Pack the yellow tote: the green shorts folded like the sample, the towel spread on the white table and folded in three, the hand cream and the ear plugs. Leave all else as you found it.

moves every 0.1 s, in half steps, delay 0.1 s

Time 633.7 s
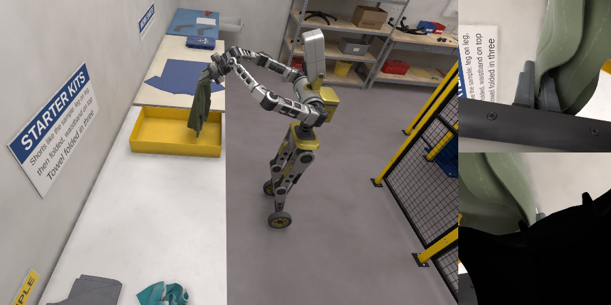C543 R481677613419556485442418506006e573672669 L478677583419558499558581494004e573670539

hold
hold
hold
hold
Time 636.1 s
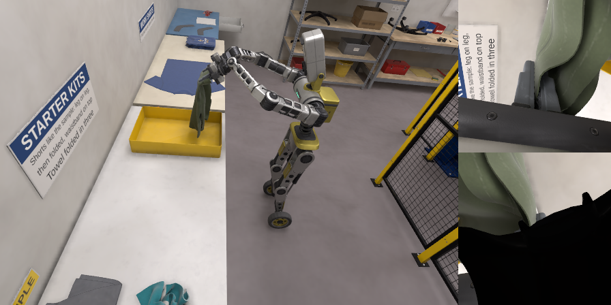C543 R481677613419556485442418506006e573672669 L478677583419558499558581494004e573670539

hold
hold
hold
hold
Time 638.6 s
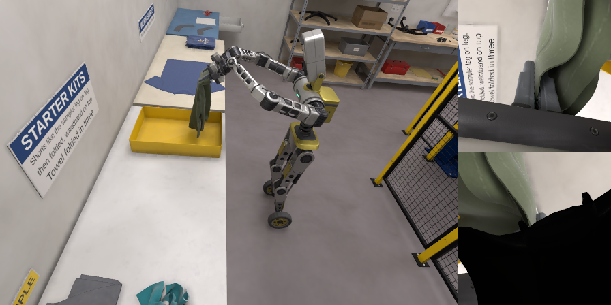C543 R481677613419556485442418506006e573672669 L478677583419558499558581494004e573670539

hold
hold
hold
hold
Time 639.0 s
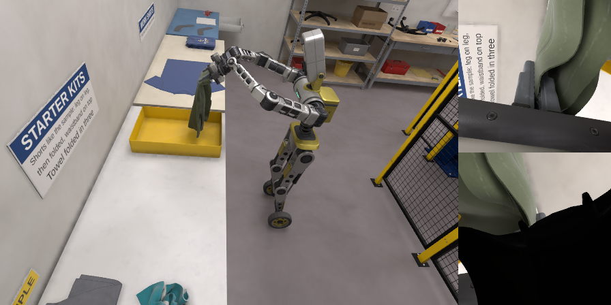C543 R481677613419556485442418506006e573672669 L478677583419558499558581494004e573670539

hold
hold
hold
R475496499501498510500 L476498497502500508500
R451494496501496517500 L454496495501498517500
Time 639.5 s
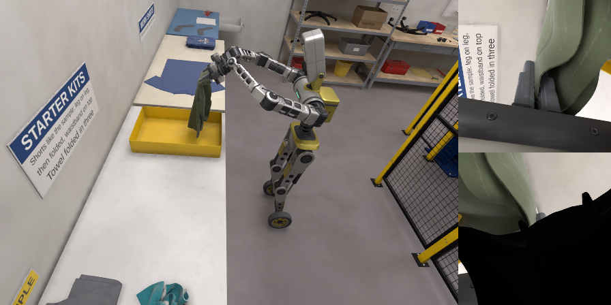C543 R479676613417554485445417506006e573672668 L476676583417556499556583495004e573671539

R441500492503496518500 L444500492502498520500
R446500493503498518500 L449502492502498520500
R455502493503498518500 L458504493501498517500
R464504494502498515500 L465506495502498515500
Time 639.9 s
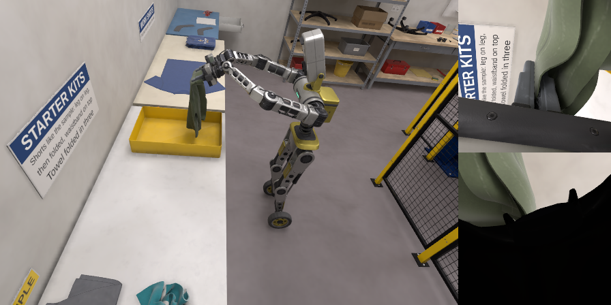C543 R468676611411544484455411503006e571675662 L465677581411545498545589496004e572673545

R477512495501498510500 L479512496
R494518494501498505500 L494520494502498504500
R509526496 L509526496e495510469
R521536496 L519536495
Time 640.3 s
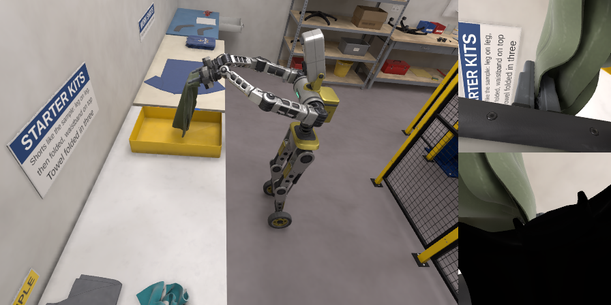C543 R465681610410540483459409502006e571678662 L463681580409541498541591498004e571676543

R528546496 L530548497
R534552498 L535556496
R539556498e509524543 L540556496
R542556497 L542558497
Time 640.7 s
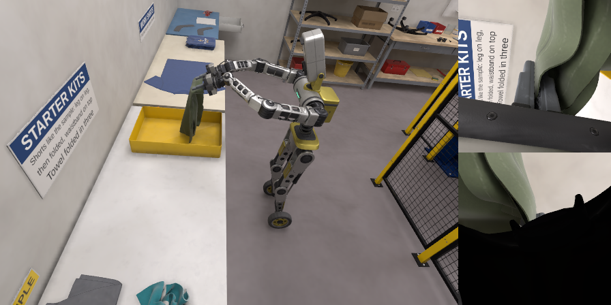C543 R472692610410540483459409502006e572683670 L470692580409541498541591498004e571682531

R541554495 L540558496
R538554495 L536556494
R536554494502498501500 L536554494502500501500
R536554494 L538554495e505522468
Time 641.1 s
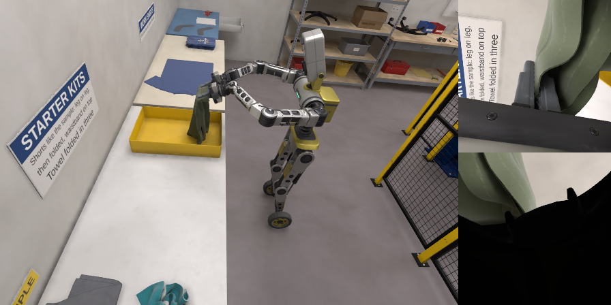C543 R481703609410540483460409501006e573689676 L478704579408540498540592499004e572689523

R539552493 L538554495
R539552493 L539554493
R540552492 L541554495501500498500
R541554495 L541554495
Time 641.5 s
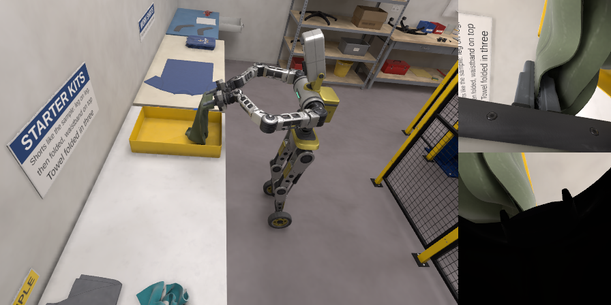C543 R489715607410540483460408501006e575696680 L487716578409540498540591499004e574694517

R543554496e507520511 L543554496
R543554496e509522512 L543554496
R544552497502500501500 L544554497
R546552498 L545554499502500501500
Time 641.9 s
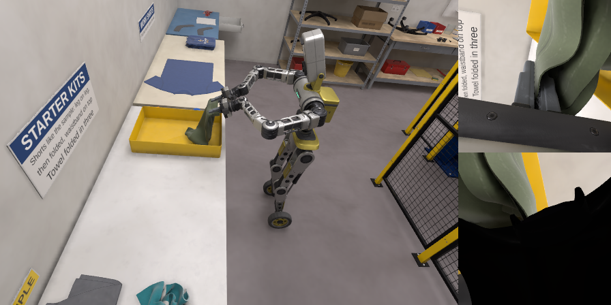C543 R499727607410540483460408500006e577702682 L496728577409541498541591499004e576700512

R549548500501500503500 L549550500501500503500
R552546499500500504500 L552546499500500504500e510524487
R555544498500500507500 L555542498500500507500
R558542498500500507500 L557542499500500507500
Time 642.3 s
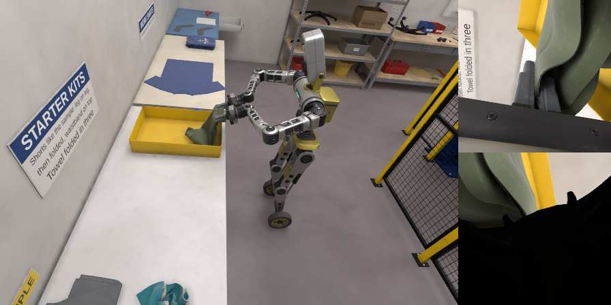C543 R510737607409537483463407500006e580709685 L507738577407537499537593500004e579706509

R557540499501500510500 L557540499499500509500
R554540500500500512500 L554538500500498512500
R550540498500500512500 L549538500502498513500
R543538498500500512500 L544538501500500512500
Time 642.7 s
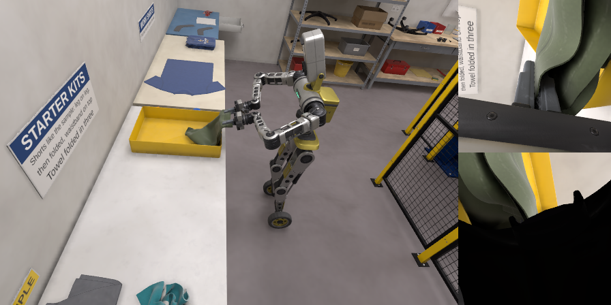C543 R522745607406530483470405500006e584717687 L519746577405530498530595500004e582714508

R537538497502500513500e514528497 L538536500500500512500e510526504
R532538498501500514500e512526496 L531536500500500512500e509526505
R524538499499500513500 L523538500499500513500e509528508
R517540499500500512500 L516540500499500513500
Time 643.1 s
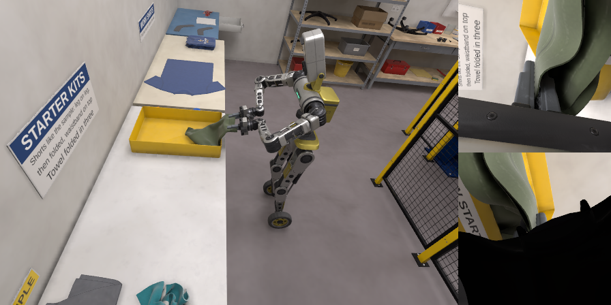C543 R528754606404521483479402500006e587724686 L526754577402521498521598500004e584720510

R507540500502500513500 L509540501501500514500
R502542501501498514500 L503542499501500514500
R497544501501498514500 L499542497501498514500
R496542500501498514500 L498538499499498513500
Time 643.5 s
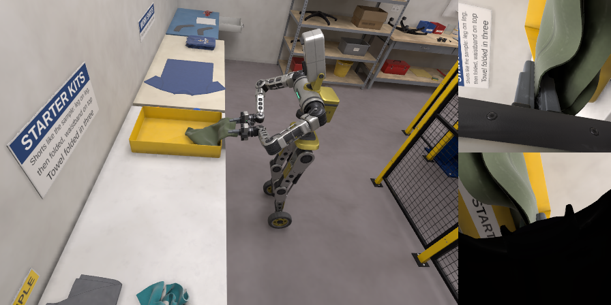C543 R529763607402511482489401500006e589730683 L527763577401511498511599500004e586727513

R491530499499496509500 L494528499499496509500
R485518498500496504500 L485518498
R472510499 L471510498
R463506499 L463506499500498500500e490494513
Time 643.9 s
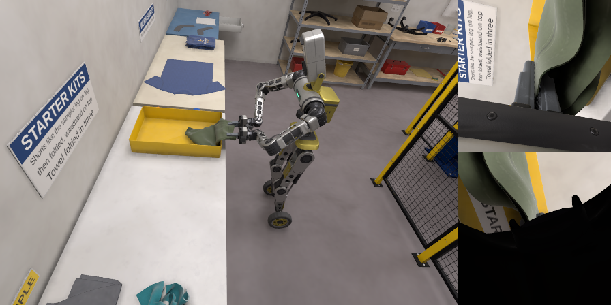C543 R526767606402507480493400500006e590732681 L524768577400507496507600500004e587730516

R471500501 L474502500
hold
hold
hold
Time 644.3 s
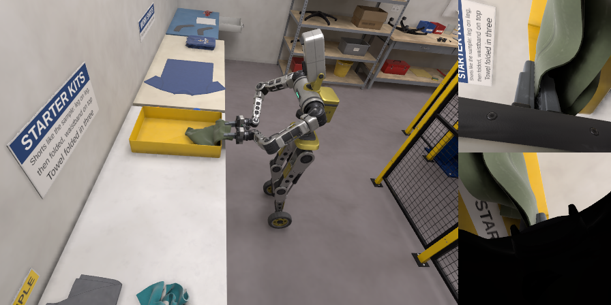C543 R522767606402507480493400500006e589732680 L520768577400507495507600500004e586729517

hold
R500502500500500500516
R500502500500498500532
R500504500
R500504500500500500504
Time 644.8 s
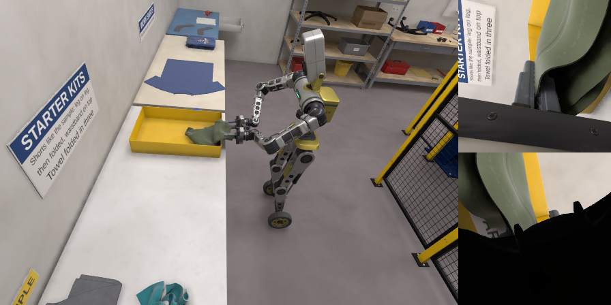C543 R522768606402507480493400500038e589732681 L520768577400507495507600500004e586729517

R504504500
R511504502e500498500
R515502502
R517500503
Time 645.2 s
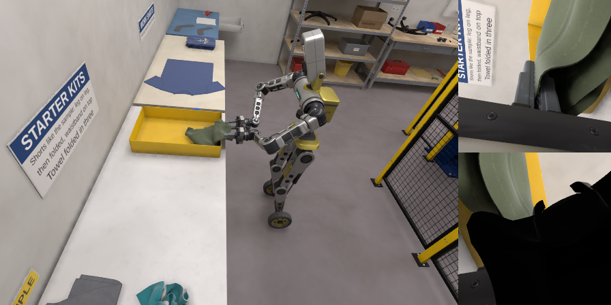C543 R524769606402507480493400500042e589731681 L520768577400507495507600500004e586729517

R517500503
R516500505
hold
hold
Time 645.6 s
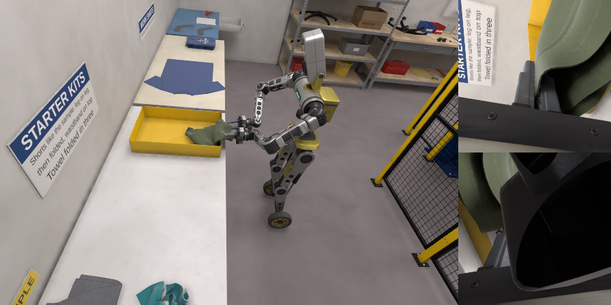C543 R527769607402507480493400500042e590732682 L520768577400507495507600500004e586729517

R501500498
hold
hold
hold
